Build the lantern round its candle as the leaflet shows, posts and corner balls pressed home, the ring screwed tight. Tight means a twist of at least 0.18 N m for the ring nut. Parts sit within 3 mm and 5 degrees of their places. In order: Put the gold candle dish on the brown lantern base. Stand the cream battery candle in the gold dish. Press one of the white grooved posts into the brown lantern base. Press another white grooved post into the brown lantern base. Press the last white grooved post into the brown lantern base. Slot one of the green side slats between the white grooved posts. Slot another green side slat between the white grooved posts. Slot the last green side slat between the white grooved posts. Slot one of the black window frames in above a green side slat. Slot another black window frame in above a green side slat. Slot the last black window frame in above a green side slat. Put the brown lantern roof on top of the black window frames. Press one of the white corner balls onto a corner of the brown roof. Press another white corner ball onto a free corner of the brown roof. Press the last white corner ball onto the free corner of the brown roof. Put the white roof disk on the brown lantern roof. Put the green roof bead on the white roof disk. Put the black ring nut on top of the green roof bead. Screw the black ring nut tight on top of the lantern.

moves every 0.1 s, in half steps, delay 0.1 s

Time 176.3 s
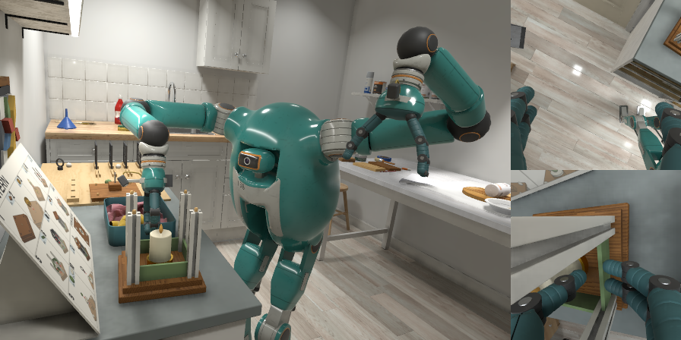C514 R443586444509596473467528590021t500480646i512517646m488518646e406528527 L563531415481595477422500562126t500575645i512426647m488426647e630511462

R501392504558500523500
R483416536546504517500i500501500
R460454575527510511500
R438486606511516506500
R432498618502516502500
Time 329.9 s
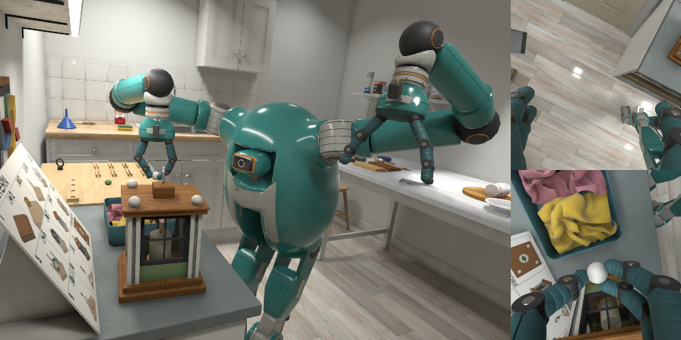C514 R439562469500600500598500521013t500484646i512517646m488512646e396519528 L559531401481595477422500563126t500575645i512426647m488426647e626510449

R572452441500494500500e552454426
R573464438500496500500e558452431
R569472439498496500500e559464437
R557490450498496500500
R540506463
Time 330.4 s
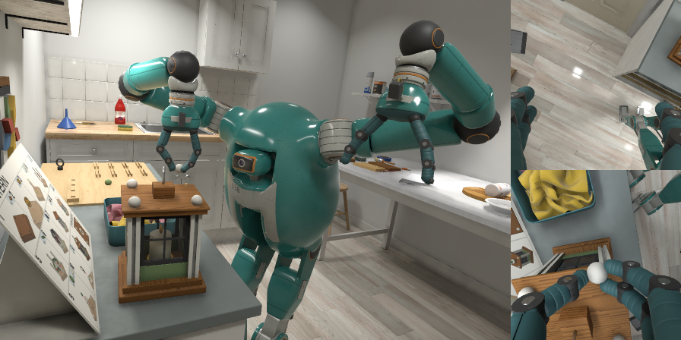C514 R458554454500600500597500525013t500484646i512517646m488512646e411509510 L559531401481595477422500563126t500575645i512426647m488426647e626510449

R520514480
R509514492500498498500
hold
R500504500
hold
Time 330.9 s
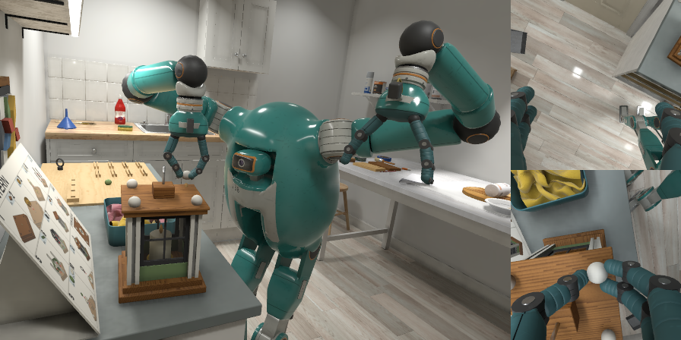C514 R461556451500600500597500526013t500484646i512517646m488512646e413511507 L559531401481595477422500563126t500575645i512426647m488426647e626510449

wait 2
R500502498
R501504496
R501506494500500502500
R499508496
R500510500
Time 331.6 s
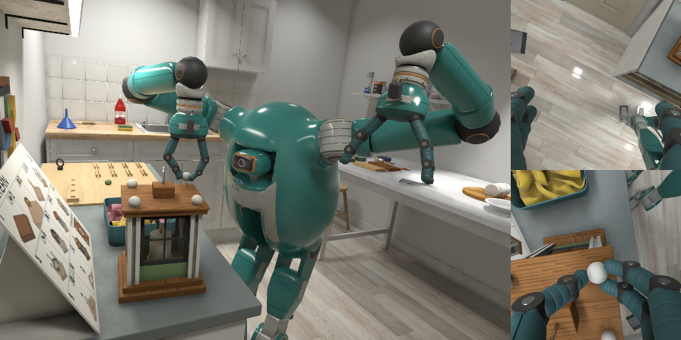C514 R460558450500600500597500526013t500484646i512517646m488512646e413511506 L559531401481595477422500563126t500575645i512426647m488426647e626510449

R500510500
R500508500
R500510500
R500512500
R500512500
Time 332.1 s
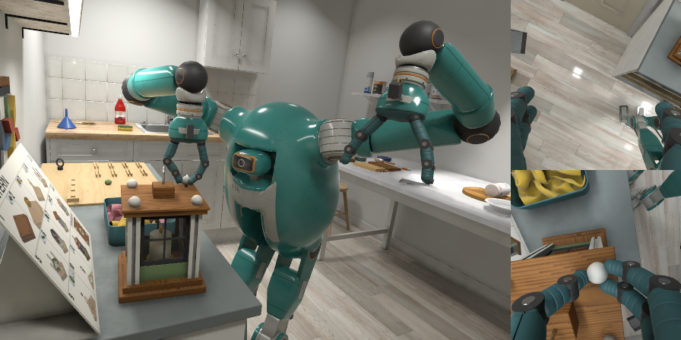C514 R461560450500600500597500526013t500484646i512517646m488512646e413513506 L559531401481595477422500563126t500575645i512426647m488426647e626510449

R500510502
R500510502
R500514500
R498516500
R500500500500500500500i500490497m500498500
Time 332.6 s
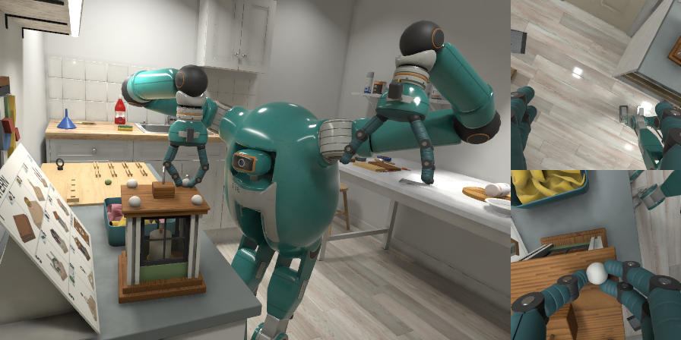C514 R461561450500600499597501526013t500484646i512516646m488511646e413513506 L559531401481595477422500563126t500575645i512426647m488426647e626510449

hold
hold
hold
hold
hold
R500500500
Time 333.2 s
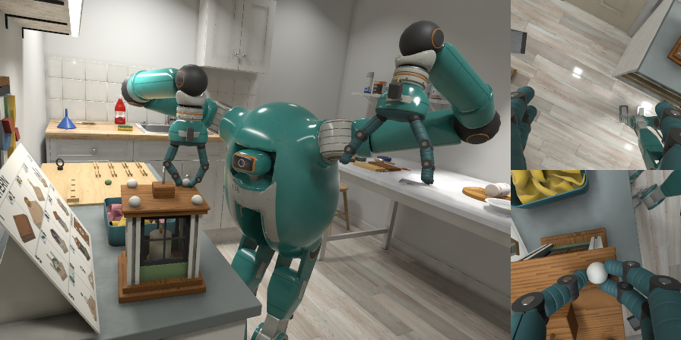C514 R461561450500600500597500526013t500484646i512517646m488512646e413513506 L559531401481595477422500563126t500575645i512426647m488426647e626510449

R500498500
hold
R500498500
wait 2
R500498500t500505498i500495498m500498499
Rt500499500i500499500m500499500
R500496500t500498500i500501500m500502500
R500492500t500497500i500503500m500503500
R498480500t500497500i500504500m500505500
R498466500t500492500i500508500m500510500
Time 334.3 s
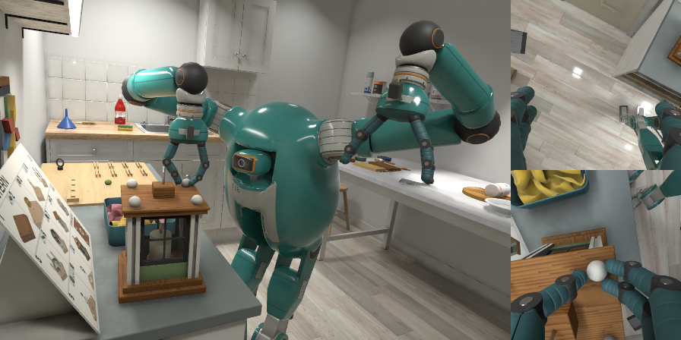C514 R460559450499600500597501526019t500481646i512520646m488514646e413512506 L559531401481595477422500563126t500575645i512426647m488426647e626510449

R500444500t500492500m500511500
R500430502i500504500e514452507
R500436502e516444511
R500456500e514460507
R500478500e506486501
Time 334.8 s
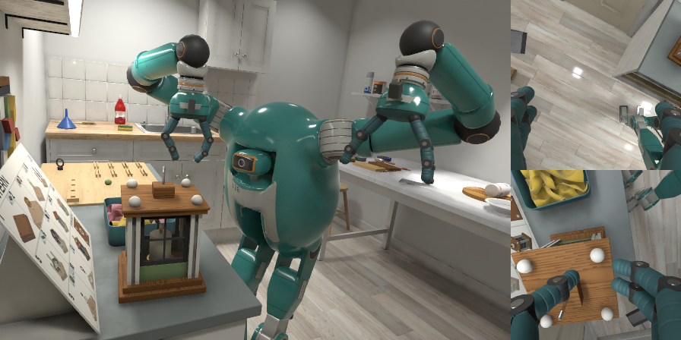C514 R461543450500600499597501526035t500473646i512525646m488525646e416501508 L559531401481595477422500563126t500575645i512426647m488426647e626510449

Re502498500
hold
hold
hold
hold
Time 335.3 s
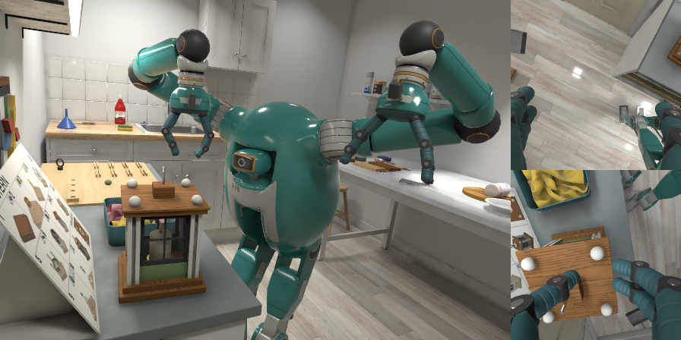C514 R460543450500600500597500526035t500473646i512525646m488525646e416501508 L559531401481595477422500563126t500575645i512426647m488426647e626510449

Rt500498500i500503501m500503501
Rt500486504i500514504m500514504
Rt500469504i500529504m500529504
Rt500462501i500541500m500541500
Rt500468497i500532497
Rt500481496i500522496m500523496
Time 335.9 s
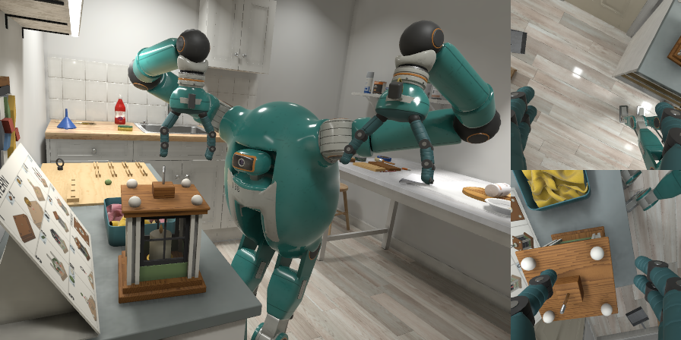C514 R460543450500600500597501526117t500433648i512566649m488566649e416501508 L559531401481595477422500563126t500575645i512426647m488426647e626510449

Rt500488496
hold
Ri500502499
Rt500499499
R496502503t500509500i500492499m500492499
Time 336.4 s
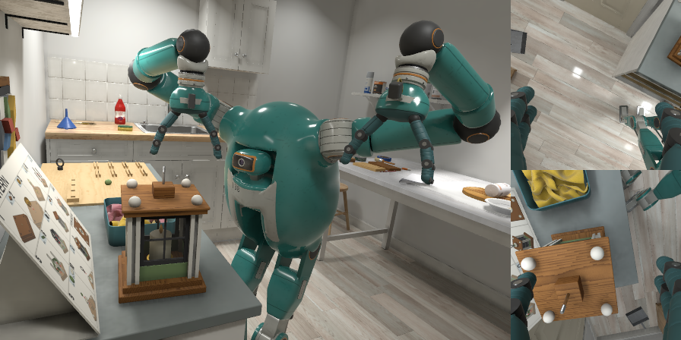C514 R460543450500600500597501526126t500425645i512573647m488574647e416501508 L559531401481595477422500563126t500575645i512426647m488426647e626510449

R487506507500502500500t500513501i500489500m500488500
R471512518500504500500t500513500i500489499m500490499
R449520533500506500500t500509500i500489500m500490500
R431528544500508500500t500506500i500489500m500490500
R419534551500510500500t500505500i500488500m500489500
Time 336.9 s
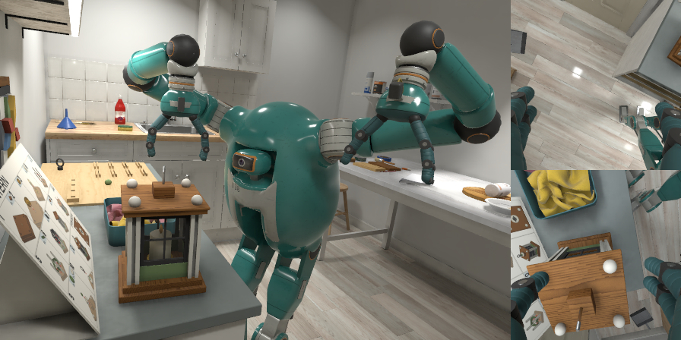C514 R450547457499600499598501522099t500441646i512557647m488558647e408504516 L559531401481595477422500563126t500575645i512426647m488426647e626510449

R411536557502510500500t500505500i500488500m500489500
R410536559502510500500t500506500i500488497m500489499
R408538559500510500500t500507499i500490493m500489494
R406538558500510500500t500508500i500494495m500494497
R408538557502510500500t500509498i500497496m500495494
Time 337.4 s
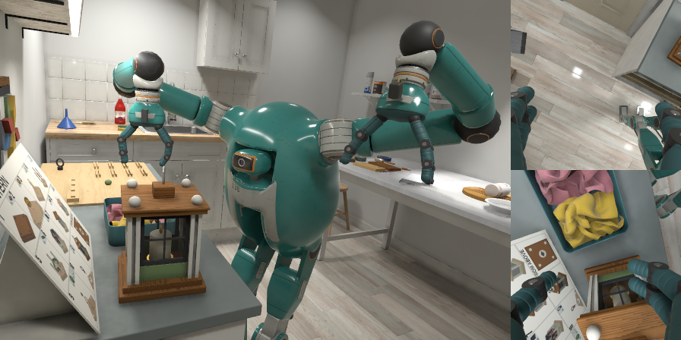C514 R425557473500600499599500512073t500450645i512540641m488541643e393511539 L559531401481595477422500563126t500575645i512426647m488426647e626510449

R406538560502510500500t500509495m500498497
R406538560500510500500t500499500i500498499m500498499
R408538559500510500500t500503501i500496499m500496498
R406538558500512502500t500503497i500501500m500501500
R406538558500512502500t500507498i500499500m500498500e498508572
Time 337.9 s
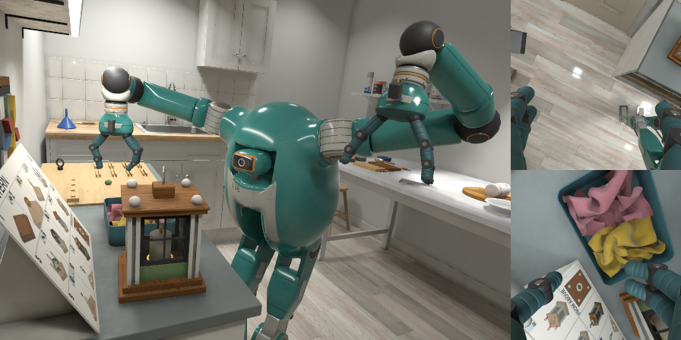C514 R400568489500600500600500502062t500457644i512537640m488537640e389516563 L559531401481595477422500563126t500575645i512426647m488426647e626510449

R406536558500510500500t500509497i500497500m500497500e503502565
R408534557500510500500t500500499i500501500m500501500
R408534559500510502500t500498497i500502500
R408542559500510502500
R408542559500512500500
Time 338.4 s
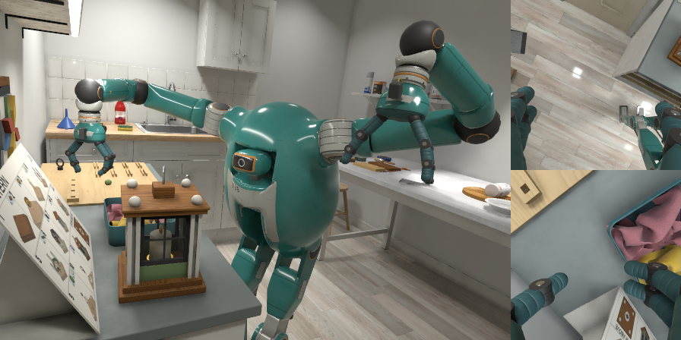C514 R374578505500600500600500493061t500460639i512538640m488538640e390518578 L559531401481595477422500563126t500575645i512426647m488426647e626510449

R408540561500512500500
R406538562500510502500
R406536560500510502500
R406538560500510500500
R406538560500510500500
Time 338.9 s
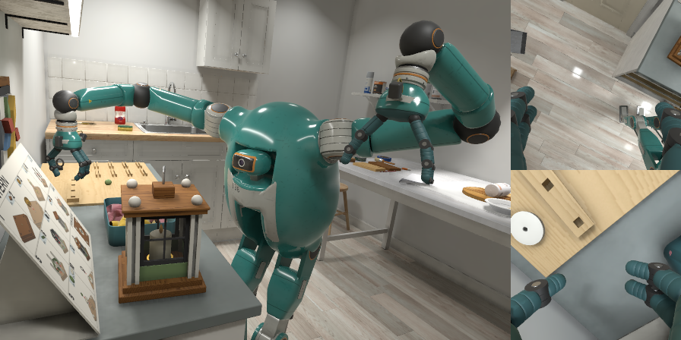C514 R348589522501600500598499482062t500460639i512538640m488538640e390522583 L559531401481595477422500563126t500575645i512426647m488426647e626510449

R410536559500510502500
R415534556500510502500e494518481
R430534547500510502500
R448536533
R469536518500504502500
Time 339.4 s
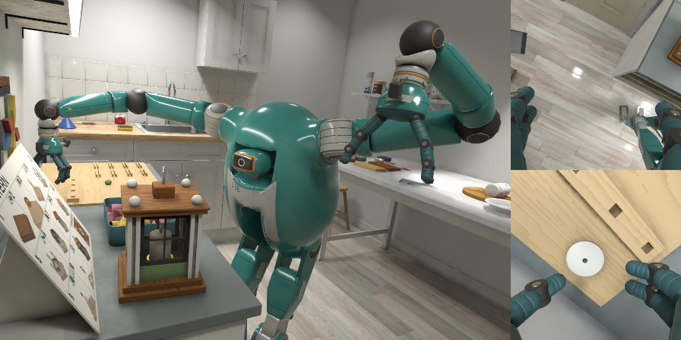C514 R328599536501600500597499474062t500460639i512538640m488539640e388528577 L559531401481595477422500563126t500575645i512426647m488426647e626510449

R487528507
R498518500
R500508500
hold
hold
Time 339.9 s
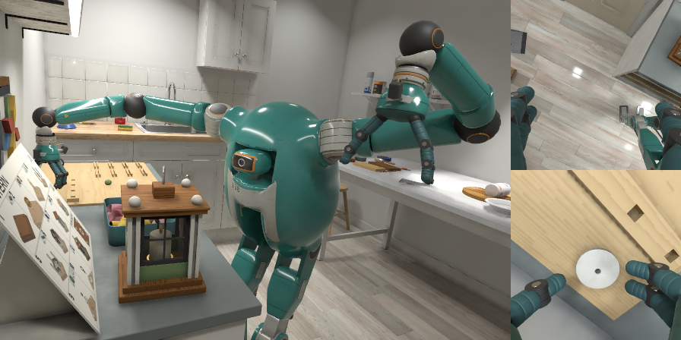C514 R326603537500600500596500473062t500460639i512538640m488539640e388530576 L559531401481595477422500563126t500575645i512426647m488426647e626510449

R501506496
R501514494
R500524492
R499528494
R499526496
R500520498
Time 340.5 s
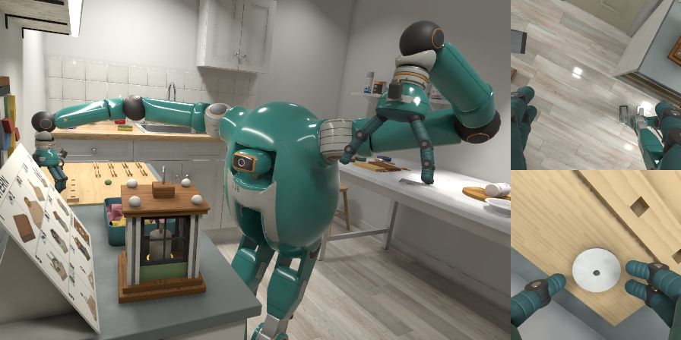C514 R326608535500600500596500473062t500460639i512538640m488539640e388533574 L559531401481595477422500563126t500575645i512426647m488426647e626510449

R500516500
R500514502
R500510500
hold
hold
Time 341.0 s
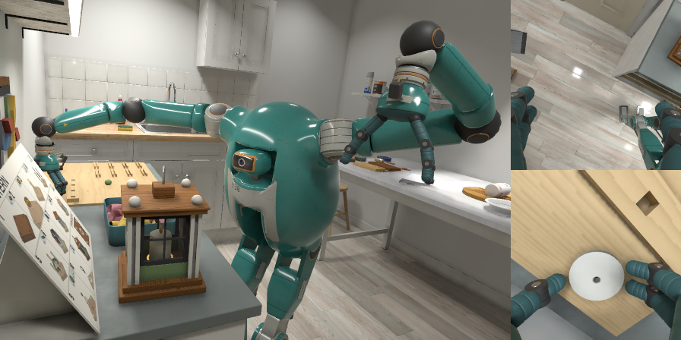C514 R326611535500600500596500473062t500460639i512538640m488539640e387535574 L559531401481595477422500563126t500575645i512426647m488426647e626510449

Rt500502498i500496494m500496494
Rt500505493i500495493m500495493
Rt500505494i500496493
Ri500496495m500496495
Rt500500501i500501500m500496497
Rt500497505i500501501m500495498
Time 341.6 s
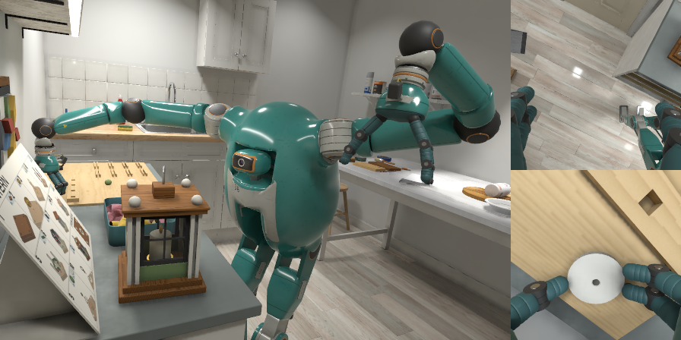C514 R326612535500600500596500473051t500464632i512532631m488532632e387535574 L559531401481595477422500563126t500575645i512426647m488426647e626510449

Rm500496499
Rt500502500i500498499m500500499
Rt500506497i500496498m500500499
Rt500507497i500496498
Rt500506497i500496498m500497500
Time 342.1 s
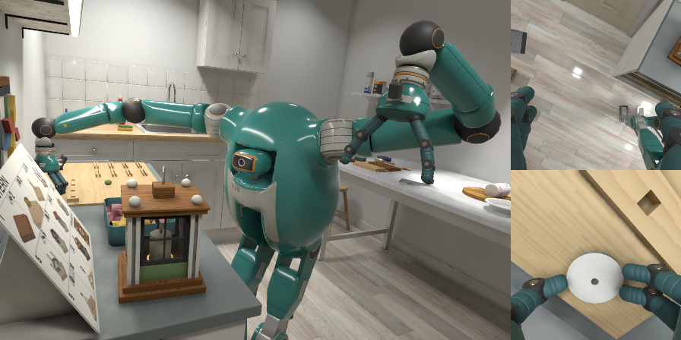C514 R326612535500600500596500473050t500465634i512532632m488531631e387535574 L559531401481595477422500563126t500575645i512426647m488426647e626510449

Rt500504497m500496499
hold
hold
R500496500
R500494500
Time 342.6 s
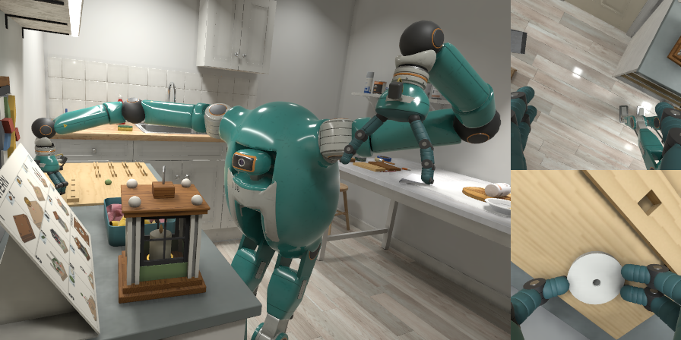C514 R326612535500600500596500473049t500465632i512532631m488532631e387535574 L559531401481595477422500563126t500575645i512426647m488426647e626510449

R500490500
R500486500
R500484500
R502482500
R505470495500498500500
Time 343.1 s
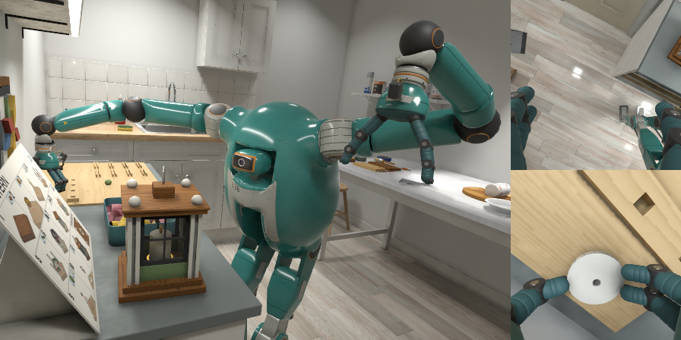C514 R326608535500600500596500473049t500465632i512532631m488532631e388533575 L559531401481595477422500563126t500575645i512426647m488426647e626510449

R514456489
R530450476500498500500
R547452462500498500500
R561458451500496500500
R569462445500496500500
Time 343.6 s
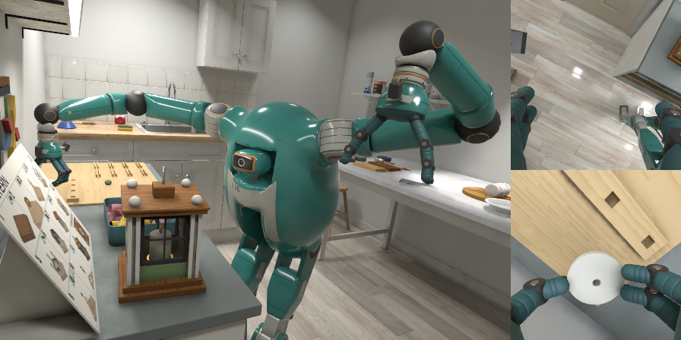C514 R334597528499600500597501475049t500465632i512532631m488532631e389526579 L559531401481595477422500563126t500575645i512426647m488426647e626510449

R572462443500496498500
R574462442500494498500
R572462443
R570462443500496498500e498482480
R569462439500494498500
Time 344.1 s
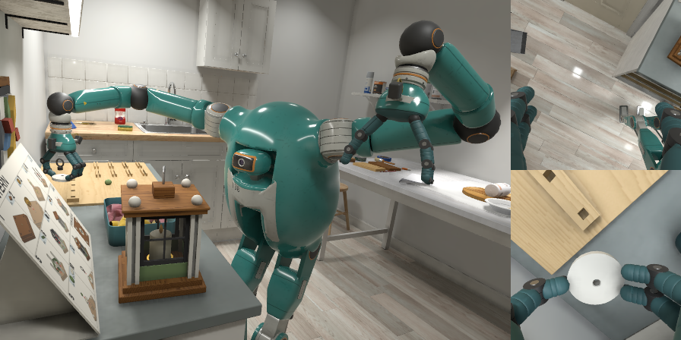C514 R354586513499600500598501479049t500465632i512532631m488531631e389521578 L559531401481595477422500563126t500575645i512426647m488426647e626510449

R567462439
R568462441500496500500
R570462443500494500500
R572462443
R572462441500496498500
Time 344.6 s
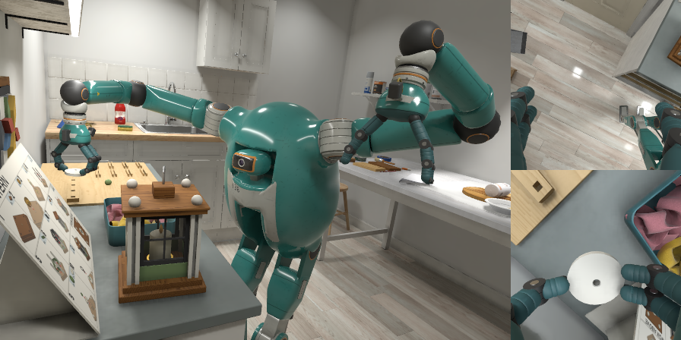C514 R373576497499600500599501484049t500465632i512532631m488532631e388518569 L559531401481595477422500563126t500575645i512426647m488426647e626510449

R572462441500494498500
R570462443
R570462443500496500500e506482440
R570462443500494500500e510480437
R572462441e513482432
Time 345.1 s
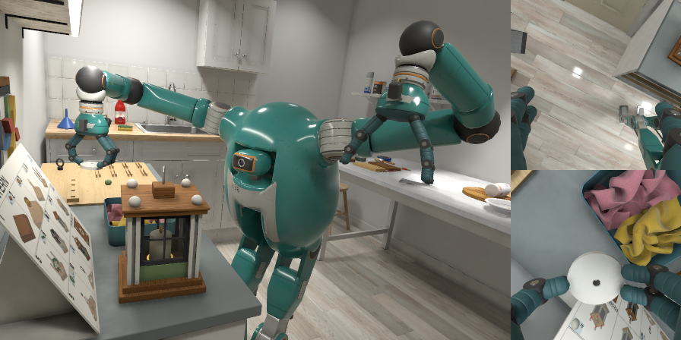C514 R392565481499600500599501488049t500465632i512532631m488532631e390515553 L559531401481595477422500563126t500575645i512426647m488426647e626510449

R572462441500496498500
R570464441500494498500
R570462443500494500500
R570462443500496500500
R572462443500496500500
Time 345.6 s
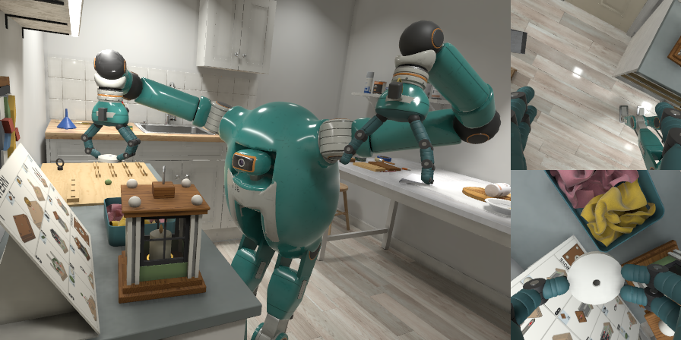C514 R412555465500600500600500493049t500465632i512532631m488532631e395510534 L559531401481595477422500563126t500575645i512426647m488426647e626510449

R572462441500496500500
R570462441500496500500
R572464443498494500500
R572466443498494500500
R572470443500496500500
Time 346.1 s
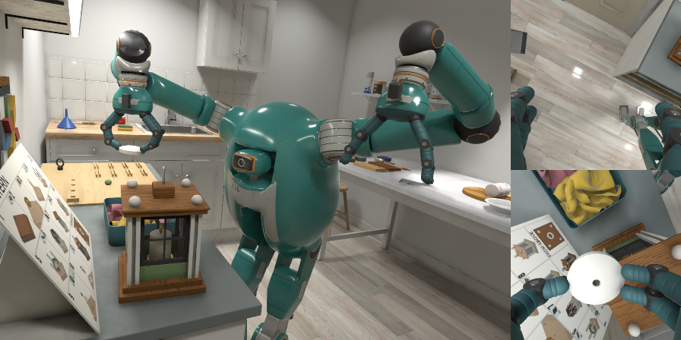C514 R431544448500600500600500497049t500465632i512532631m488532631e409504515 L559531401481595477422500563126t500575645i512426647m488426647e626510449

R572476441500496500500
R568488441498496500500
R561500447498496500500
R545514462
R530524476500498500500
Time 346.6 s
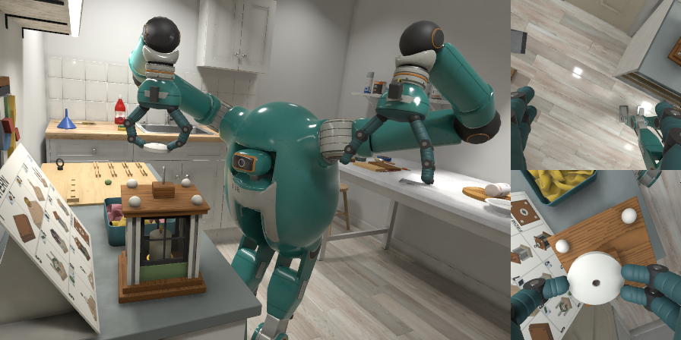C514 R449541433500600500600500501049t500465632i512532631m488532631e425503500 L559531401481595477422500563126t500575645i512426647m488426647e626510449

R514522487
R503516495
R500508500
R500504500
R500502500
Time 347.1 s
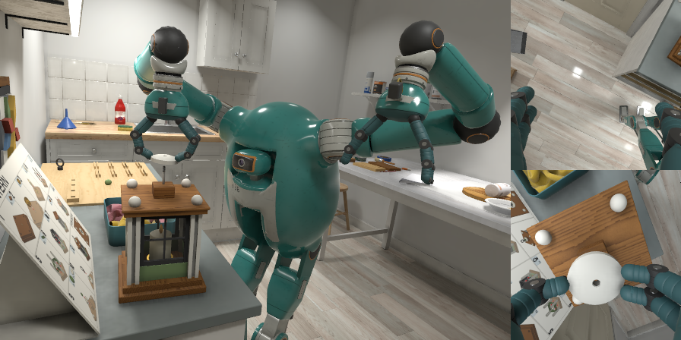C514 R452545431500600500600500502049t500465632i512532631m488532631e426504499 L559531401481595477422500563126t500575645i512426647m488426647e626510449

hold
hold
hold
R500500500501500496500
R498502498502500489500t500503500i500497500m500495498
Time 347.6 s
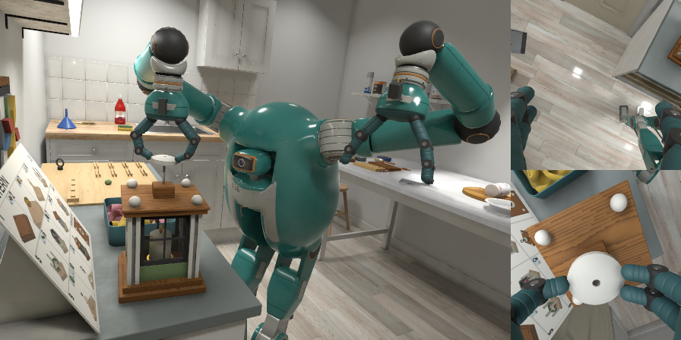C514 R452545431501600500600499502049t500465632i512532631m488532631e426505499 L559531401481595477422500563126t500575645i512426647m488426647e626510449

R497506496502500489500
R498508498503500493500
R500510500
R502510500
R500512500
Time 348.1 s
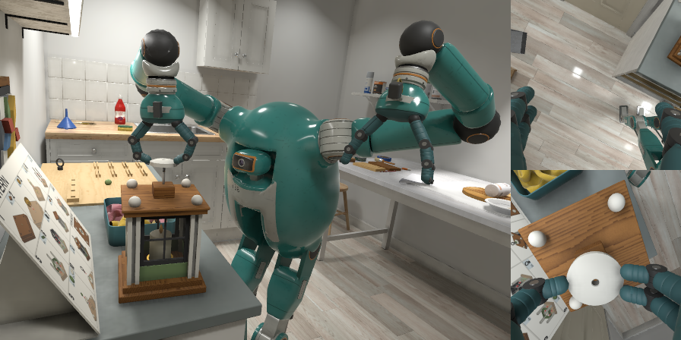C514 R452548430506600502600494502050t500464633i512531631m488531630e425507498 L559531401481595477422500563126t500575645i512426647m488426647e626510449

R500512500
R500512500
R500510500
R500510500
R500510500
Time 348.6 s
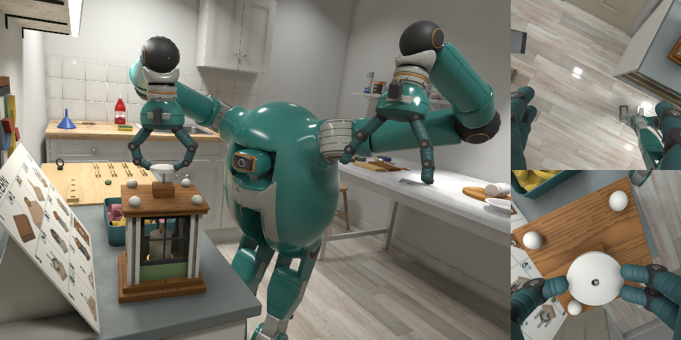C514 R452551430506600502600494501050t500464633i512531631m488531630e424508498 L559531401481595477422500563126t500575645i512426647m488426647e626510449

R500512500
R500510500
R500510500
R500512500
R500512500
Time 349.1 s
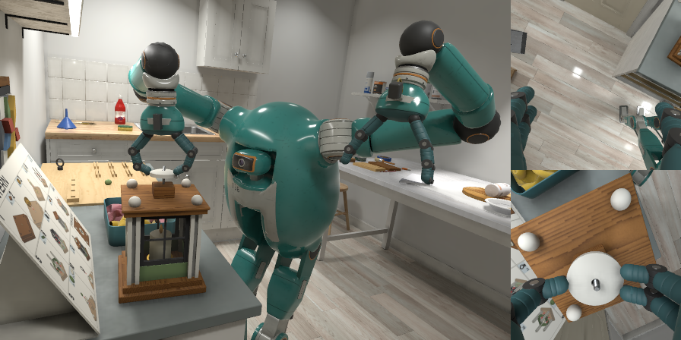C514 R452554430506600502600494502050t500464633i512531631m488531630e423510498 L559531401481595477422500563126t500575645i512426647m488426647e626510449

R500510500
R500510500
R500510500
R500510500
R500510500
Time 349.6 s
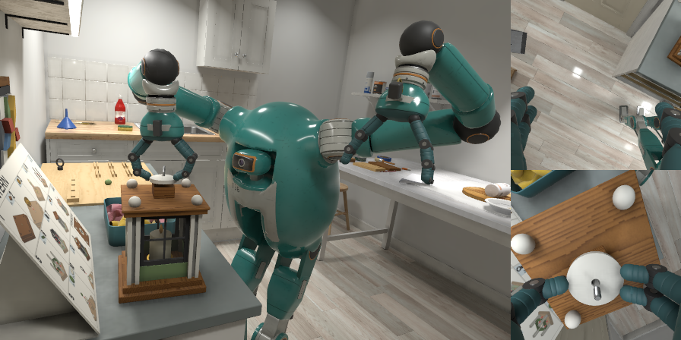C514 R452557430506600502600494502050t500464633i512531631m488531630e423511498 L559531401481595477422500563126t500575645i512426647m488426647e626510449

R500512500
R500512500
R498510500
R500500500
hold
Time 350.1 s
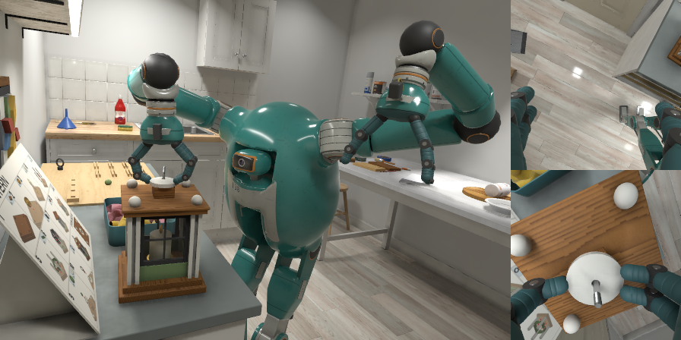C514 R452558431506600502600494502050t500464633i512531631m488531630e422512498 L559531401481595477422500563126t500575645i512426647m488426647e626510449

hold
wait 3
R498500500t500503500i500499500m500498500
R500498500t500501500i500499500m500499500
R500498500t500498502i500501502m500501501
R500494500t500497503i500503504m500503503
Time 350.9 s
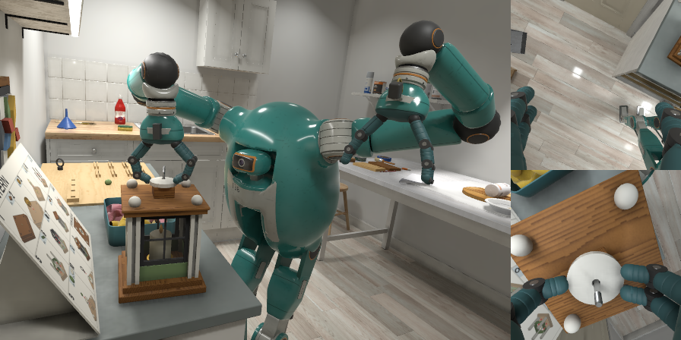C514 R452558431506600502600494502050t500464633i512532632m488531631e422512498 L559531401481595477422500563126t500575645i512426647m488426647e626510449

R500484500t500495506i500502505m500504505
R500470498i500505506m500504506
R502452500t500499503i500504505m500505506
R502440500t500499501
R500446500t500501499i500502501
